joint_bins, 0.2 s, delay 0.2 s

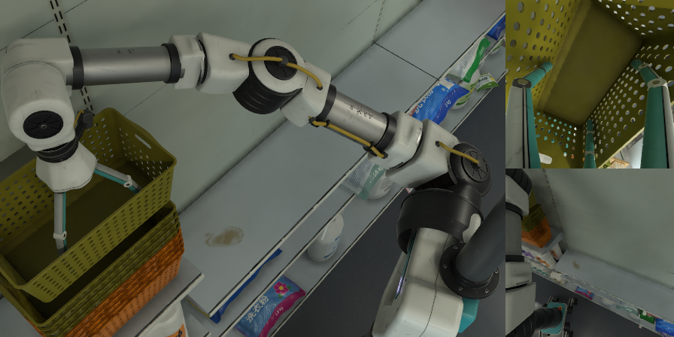R joints 117 -4 -95 39 -67 107 65, 572 126 628, -1 0 -100, -94 33 1, 175, tips 0 -89 201, 84 49 200, -83 48 200. Torso joints 547. Base. Camera 162 447 1443, 20 -53 -82, -92 -39 2

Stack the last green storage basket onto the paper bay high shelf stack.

121 133 127 142 125 119 135 255 128 128 128 128 128 128 128 128 128 128 128 128 128
